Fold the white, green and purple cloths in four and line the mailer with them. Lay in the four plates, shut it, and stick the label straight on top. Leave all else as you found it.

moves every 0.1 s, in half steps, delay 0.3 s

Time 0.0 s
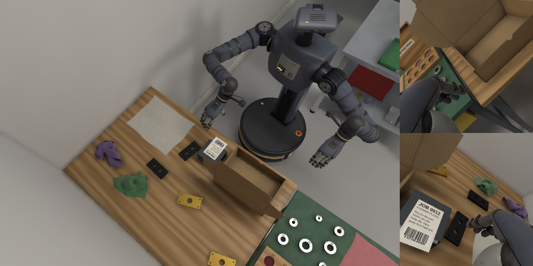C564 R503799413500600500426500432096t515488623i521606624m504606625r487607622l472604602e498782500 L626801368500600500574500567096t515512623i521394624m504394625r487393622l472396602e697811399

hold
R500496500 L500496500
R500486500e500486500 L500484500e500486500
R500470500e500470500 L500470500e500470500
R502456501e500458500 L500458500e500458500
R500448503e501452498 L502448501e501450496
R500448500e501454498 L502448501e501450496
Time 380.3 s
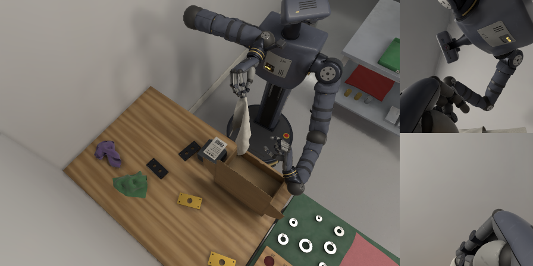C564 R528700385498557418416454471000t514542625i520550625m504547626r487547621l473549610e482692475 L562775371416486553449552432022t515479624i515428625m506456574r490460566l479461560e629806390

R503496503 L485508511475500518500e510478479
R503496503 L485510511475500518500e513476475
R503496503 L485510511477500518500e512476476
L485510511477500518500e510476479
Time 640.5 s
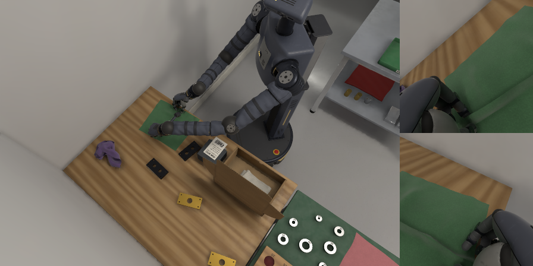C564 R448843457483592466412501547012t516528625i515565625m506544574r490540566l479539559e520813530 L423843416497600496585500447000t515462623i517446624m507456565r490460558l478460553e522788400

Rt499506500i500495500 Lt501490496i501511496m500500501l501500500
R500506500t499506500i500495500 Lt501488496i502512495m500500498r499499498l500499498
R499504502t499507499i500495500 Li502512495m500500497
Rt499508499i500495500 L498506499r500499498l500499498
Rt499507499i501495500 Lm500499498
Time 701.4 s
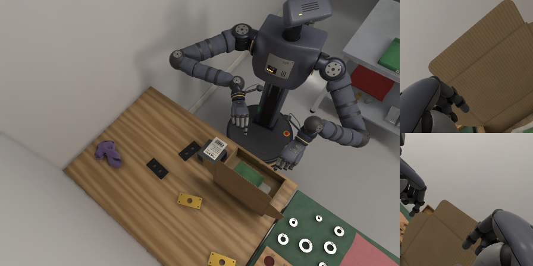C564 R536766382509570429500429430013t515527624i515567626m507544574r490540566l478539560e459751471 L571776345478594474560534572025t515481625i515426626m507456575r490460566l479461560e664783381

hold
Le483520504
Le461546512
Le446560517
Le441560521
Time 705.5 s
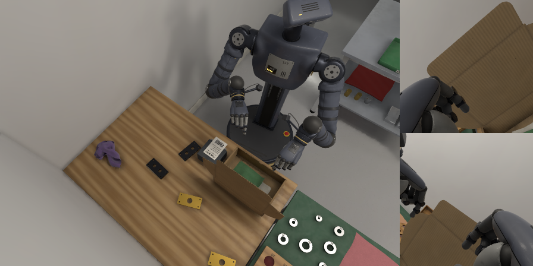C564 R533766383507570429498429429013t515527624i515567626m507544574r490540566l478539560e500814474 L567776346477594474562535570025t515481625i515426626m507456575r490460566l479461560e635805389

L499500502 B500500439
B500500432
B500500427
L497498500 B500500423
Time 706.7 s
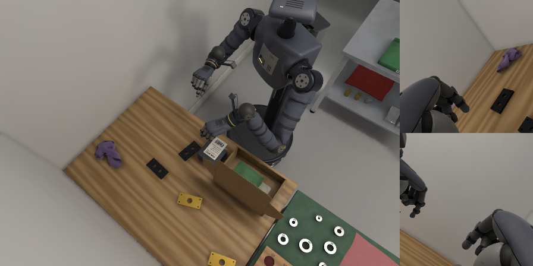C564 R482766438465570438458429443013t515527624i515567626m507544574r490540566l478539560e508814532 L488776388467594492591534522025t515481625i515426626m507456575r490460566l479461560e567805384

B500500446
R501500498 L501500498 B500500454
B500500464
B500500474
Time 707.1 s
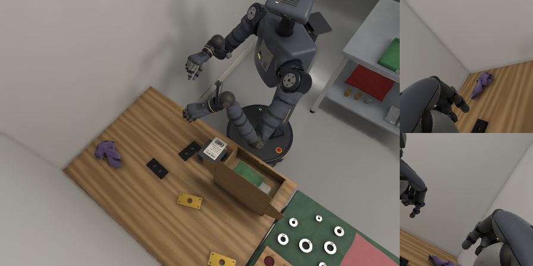C564 R474766461454570446448429453013t515527624i515567626m507544574r490540566l478539560e517814548 L470776411466594498594534503025t515481625i515426626m507456575r490460566l479461560e547805391

R501500496 L503500497 B500500483
L502500494
L501500496 B507500499
B519500501
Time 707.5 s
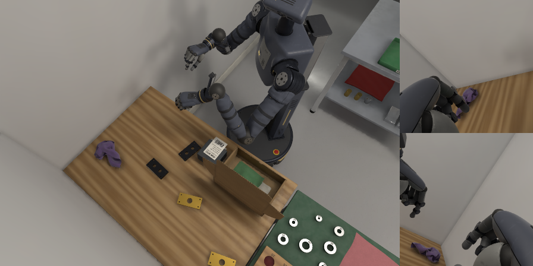C564 R471766474448570451443429458013t515527624i515567626m507544574r490540566l478539560e522814554 L463776424466594502594534494025t515481625i515426626m507456575r490460566l479461560e539805395

B532500501
B543500500
B553500500
B559500500
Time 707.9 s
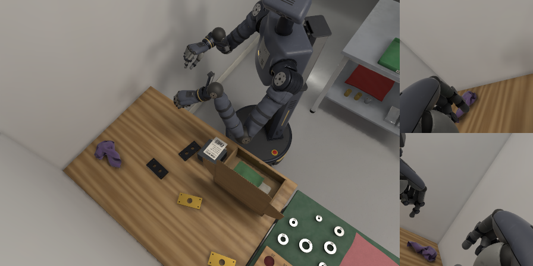C564 R467765473448570451443429459013t515527624i515567626m507544574r490540566l478539560e515814553 L459775423465594502593535493025t515481625i515426626m507456575r490460566l479461560e532805394

B562500500
B563500500
B560500500
B554500500
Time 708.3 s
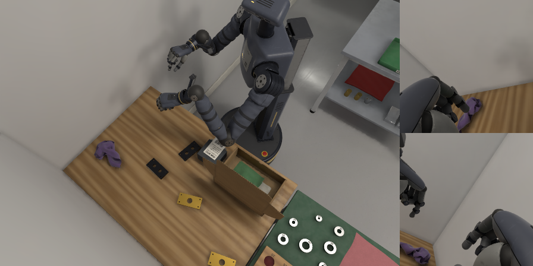C564 R443766470448570451443429459013t515527624i515567626m507544574r490540566l478539560e491814549 L434776420465594502594535493025t515481625i515426626m507456575r490460566l479461560e508805391

B546500500
B535500500
B523500500
hold
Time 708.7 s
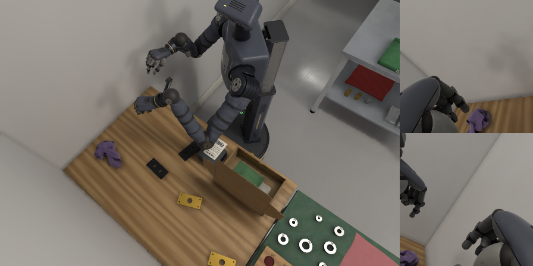C564 R418766466448570451443429459013t515527624i515567626m507544574r490540566l478539560e468814546 L409777417466594502594534493025t515481625i515426626m507456575r490460566l479461560e484805388

hold
hold
hold
L497502500
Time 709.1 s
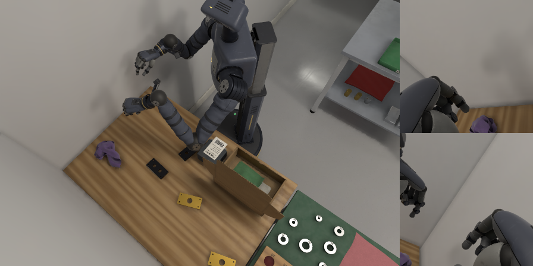C564 R410766465448570451443429459013t515527624i515567626m507544574r490540566l478539560e462814545 L401777415466594502594534493025t515481625i515426626m507456575r490460566l479461560e478805387

hold
hold
hold
L498504493501498498500
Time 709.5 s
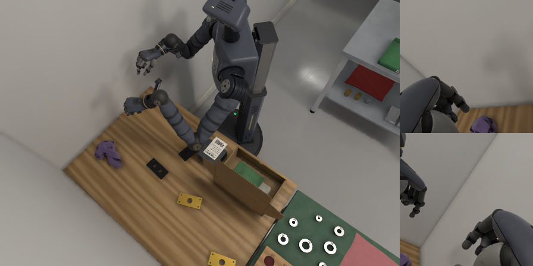C564 R410766465448570451443429459013t515527624i515567626m507544574r490540566l478539560e462814545 L402776416466594502594534493025t515481625i515426626m507456575r490460566l479461560e479805387

L490512481500494497500
L483522465502488494500
L478532452504484493500
L474538447504482493500
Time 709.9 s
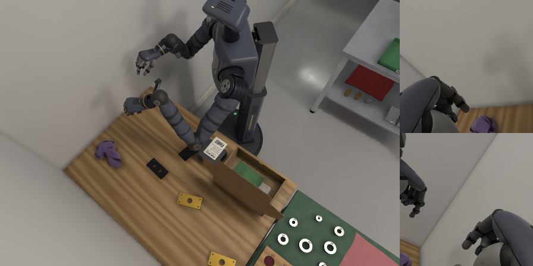C564 R411766466448570451443429459013t515527624i515567626m507544574r490540566l478539560e462814545 L402777415466594502594534494025t515481625i515426626m507456575r490460566l479461560e479805387

L474540444505482491500
L474544444505482491500
L474548447505480491500
L474548447505480491500
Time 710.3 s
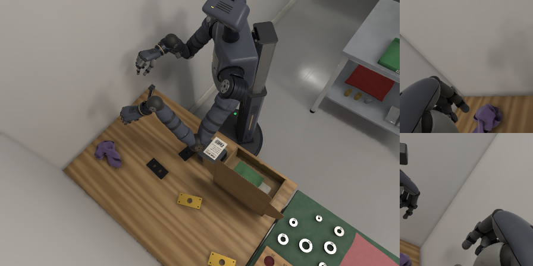C564 R411766465448570451443429459013t515527624i515567626m507544574r490540566l478539560e462814545 L397784404472596501596528506025t515481625i515426626m507456575r490460566l479461560e481806385

L476546448506482492500
L476546448507482495500
L477548449507482495500
L478550452508482494500
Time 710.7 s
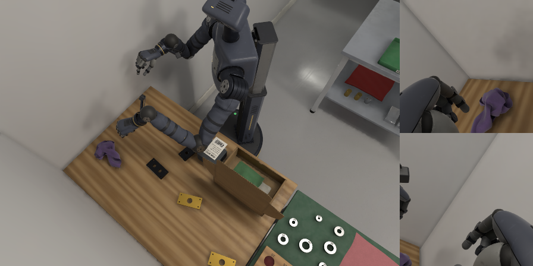C564 R411766465448570451443429459013t515527624i515567626m507544574r490540566l478539560e462814545 L391794393479598502596521521025t515481625i515426626m507456575r490460566l479461560e483806385

L479552454508482494500
L479554456508482494500
L481556458510484495500
L481556458508484496500
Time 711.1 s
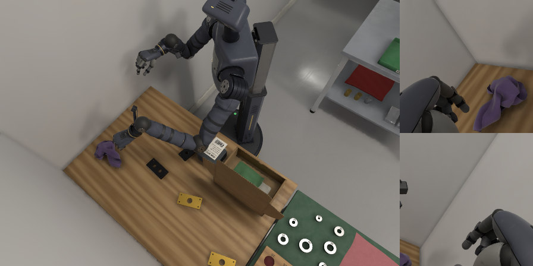C564 R411766465448570451443429459013t515527624i515567626m507544574r490540566l478539560e462814545 L386805382483598505593514535025t515481625i515426626m507456575r490460566l479461560e483807385

L483554462508484496500
L486540473507488498500
L491524482504494498500
L498510490
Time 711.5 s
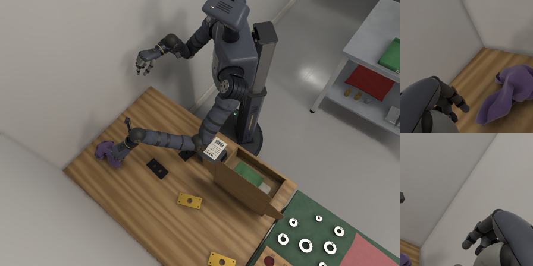C564 R411766465448570451443429459013t515527624i515567626m507544574r490540566l478539560e462814545 L382817373486599510588508546025t515481625i515426626m507456575r490460566l479461560e482807386

L501502498500498500500
hold
hold
L500500500
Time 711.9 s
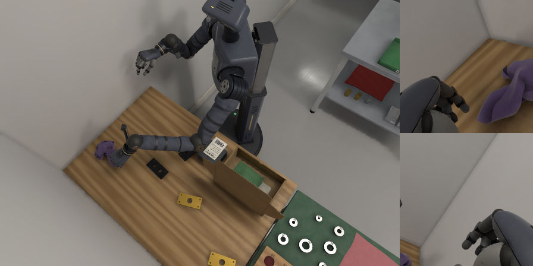C564 R411766465448570451443429459013t515527624i515567626m507544574r490540566l478539560e462814545 L380822370487598512586505550025t515481625i515426626m507456575r490460566l479461560e481807386

hold
R500498500
R500492500e500492500 L500500500e502494501
R500484500e500484500 Le506488502
R502476501e502476501 L500502500e507484504
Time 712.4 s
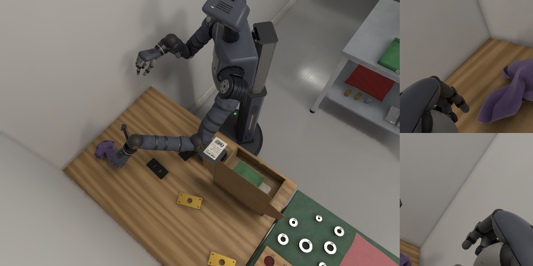C564 R411766465448570451443429459013t515527624i515567626m507544574r490540566l478539560e462814545 L380822370487598512586505551025t515481625i515426626m507456575r490460566l479461560e481807387

R502472501e502472501 Le509480505
R500466500e502466501 Le510474506
R500462500e502462501 Le509472508
R500462500e502460501 Le509470508
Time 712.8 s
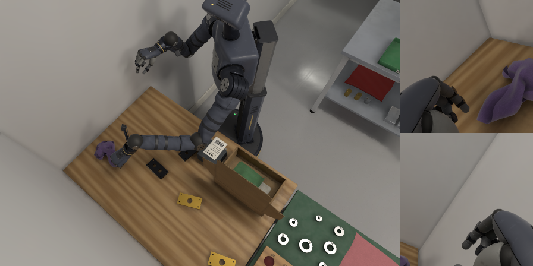C564 R411761466448570451443429459013t515527624i515567626m507544574r490540566l478539560e462809545 L380822370487598512586505551025t515481625i515426626m507456575r490460566l479461560e483803387

R500462500e502462501 Le508470506
R500464500e501464498 Le508470506
R500468500e501468498 Le506474505
R500472500e500472500 L500498500e505478504
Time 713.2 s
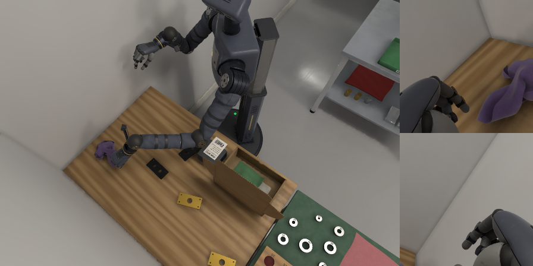C564 R411753465448570451443429459013t515527624i515567626m507544574r490540566l478539560e462801545 L380822370487598512586505551025t515481625i515426626m507456575r490460566l479461560e484797389

R500478500e500478500 Le503482503
R502486501e500486500
hold
hold
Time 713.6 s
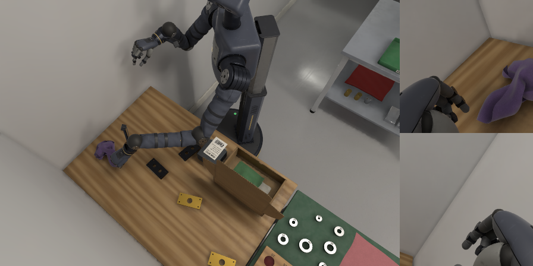C564 R410747465448570451443429459013t515527624i515567626m507544574r490540566l478539560e462795545 L380822370487598512586505551025t515481625i515426626m507456575r490460566l479461560e485792390

Lt500497500i500503500
L503500497502498501500t500493500i500507500
L505504494506494502500
L508510488512486505500t500498499i500503499
L510516485518480507500t500494498i501507498m500500499l500500499
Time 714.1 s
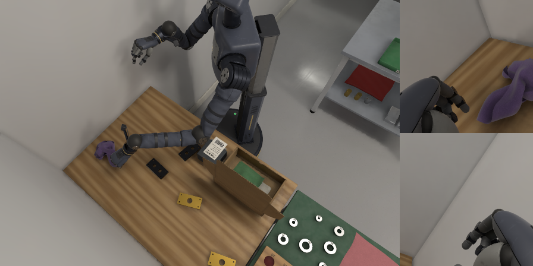C564 R411746466448570451443429459013t515527624i515567626m507544574r490540566l478539560e462794545 L380822370487598512586505551022t515479625i515428626m507456575r490460566l479461560e486791390

L510522485521478510500t500498500i500501500l501500500
L507524485519478511500
L504524485517478511500
L503524487515478513500m500500501
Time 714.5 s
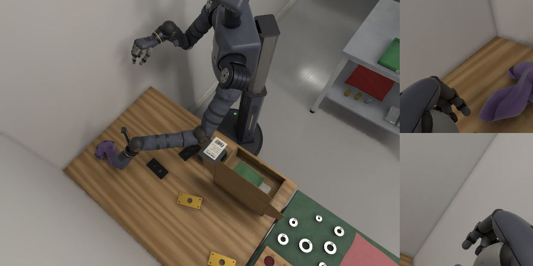C564 R411746466448570451443429459013t515527624i515567626m507544574r490540566l478539560e462794545 L382825367481596520579503561012t515473623i516436625m507456574r490460566l478461559e488793391

L502528488517478514500
L499530489516478516500
L495530490513478516500
L495536493511478517500
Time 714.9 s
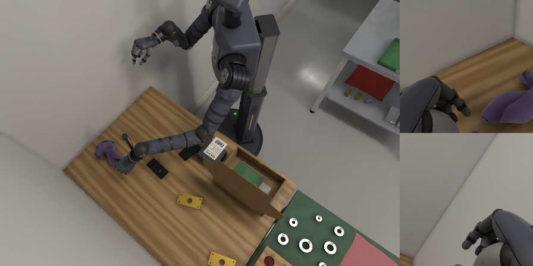C564 R411746466448570451443429459013t515527624i515567626m507544574r490540566l478539560e462794545 L382830365469590529568500573013t515473624i515434626m507456574r490460566l479461560e490796395

L492536494511478517500
L490536497510480516500e499506517
L490526497507484514500e500502506
L496518499504490508500e502500501
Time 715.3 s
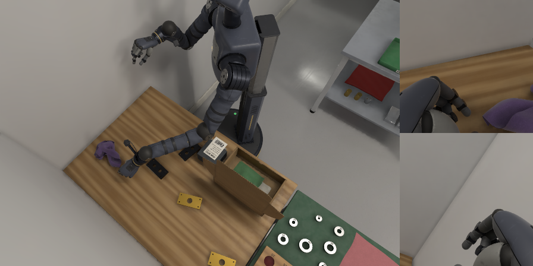C564 R411746466448570451443429459013t515527624i515567626m507544574r490540566l478539560e462794545 L380837363453582532555500583013t515473624i515434626m507456575r490460566l479461560e491799400

L498508499e502500501
R500500500
hold
hold
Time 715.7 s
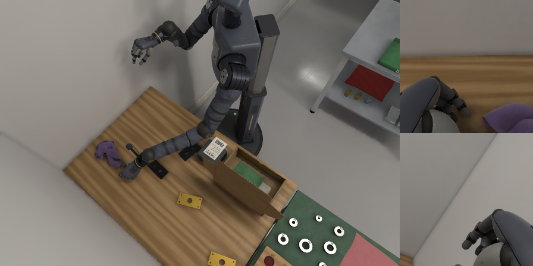C564 R411746466448570451443429459013t515527624i515567626m507544574r490540566l478539560e462794545 L378842362443577530547500588013t515473624i515434626m507456575r490460566l479461560e491799401

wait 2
L496498502
L492500504
L486502507
L482502509e487492497
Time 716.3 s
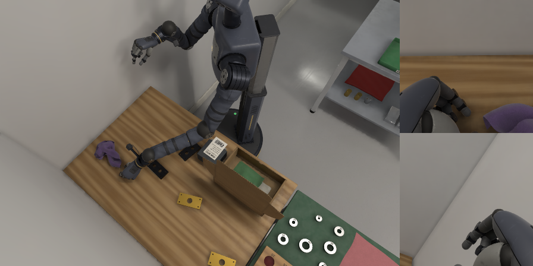C564 R411746465448570451443429459013t515527624i515567626m507544574r490540566l478539560e462794545 L378842362443577530547500588013t515473624i515434626m507456575r490460566l479461560e491799401

L479502509e485490493
L478502508e484490494
L477500509e480490499
L479500509e480490502
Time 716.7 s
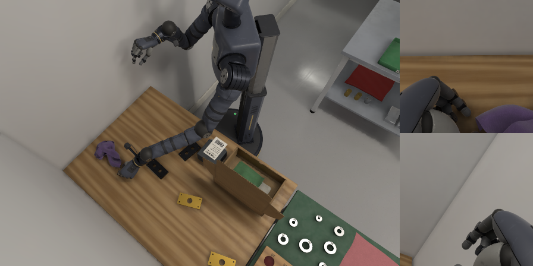C564 R411746466448570451443429459013t515527624i515567626m507544574r490540566l478539560e462794545 L374843364443577530547500588013t515473624i515434626m507456575r490460566l479461560e488797400

L485498506e485490503
L492500504e490494502
Le496498502
hold
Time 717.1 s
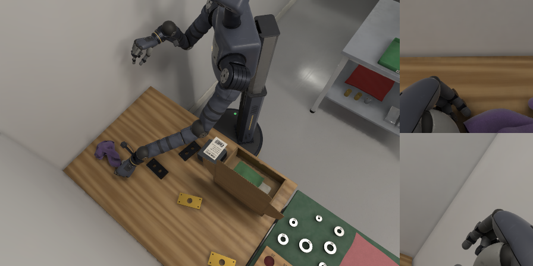C564 R410746466448570451443429459013t515527624i515567626m507544574r490540566l478539560e462794545 L370843366443577530547500588013t515473624i515434626m507456575r490460566l479461560e484795400

hold
Lt499495500i500506500
L500500500
Lt500495500i501506500
Lt501495500i501506500
